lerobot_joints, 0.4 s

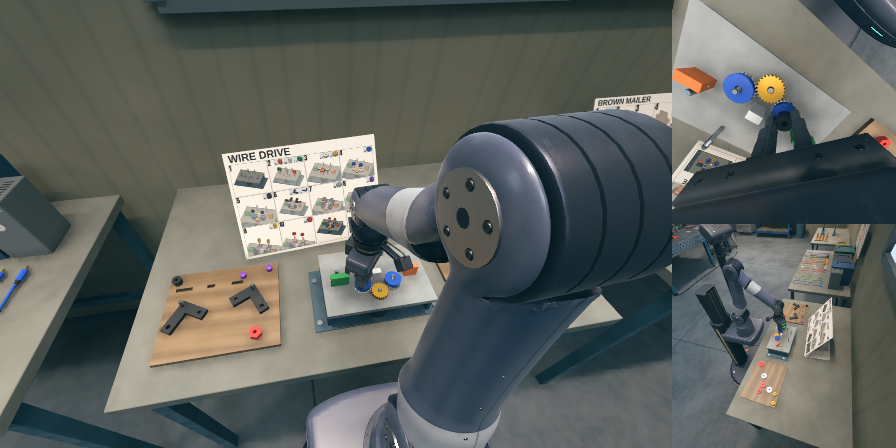R joints -2 14 112 0 54 132, 372 13 118, 0 0 -100, -77 63 0, 22. Torso joints 500. Base. Head -10 46. Camera 19 140 677, 69 -12 -72, -17 -99 0
{"j1.pos": -2.4, "j2.pos": 14.3, "j3.pos": 112.2, "j4.pos": -0.2, "j5.pos": 53.6, "j6.pos": 131.7, "grip.pos": 20, "t1.pos": 499.9, "forward.pos": 0.0, "left.pos": 0.0, "turn_left.pos": 0.0, "pan.pos": -9.7, "tilt.pos": 45.9}

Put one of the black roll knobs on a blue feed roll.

{"j1.pos": -2.6, "j2.pos": 14.5, "j3.pos": 112.0, "j4.pos": -0.2, "j5.pos": 53.6, "j6.pos": 132.0, "grip.pos": 33, "t1.pos": 499.8, "forward.pos": 0.1, "left.pos": 0.0, "turn_left.pos": 0.0, "pan.pos": -9.8, "tilt.pos": 45.9}
